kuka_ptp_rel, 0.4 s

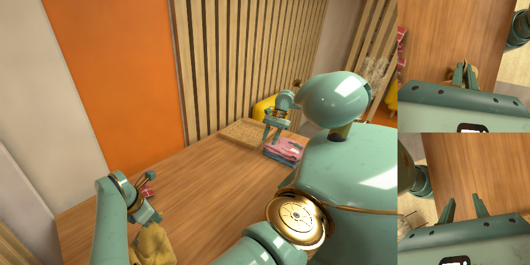R joints 64 69 -37 127 -109 108 -69, 403 -236 970, 0 46 -89, 100 0 0, 40. L joints 109 85 -91 108 -98 103 -99, 432 381 956, 0 -40 -92, -100 0 0, 8. Torso joints 231. Base. Camera 37 504 1477, 67 -55 -50, -66 -75 -6

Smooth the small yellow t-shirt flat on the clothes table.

L: PTP_REL {A1 4.84, A2 -3.43, A3 6.39, A4 -6.30, A5 5.22, A6 10.41, A7 -2.81}
L: GRIP(8.6)
